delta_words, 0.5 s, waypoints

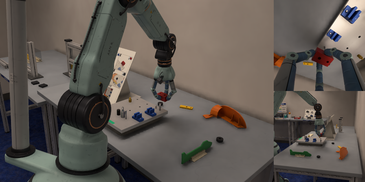R 128 486 1123, 5 100 6, -67 -1 74, 30, tips 0 -21 145, 21 12 145, -21 12 145. Base. Camera 612, 0 38 92, 100 -1 0

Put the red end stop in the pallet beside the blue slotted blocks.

R left 13 down 19 away 18 tipnear 3 cw 1 tipleft 4 close 15t500518491i471488483m528488483
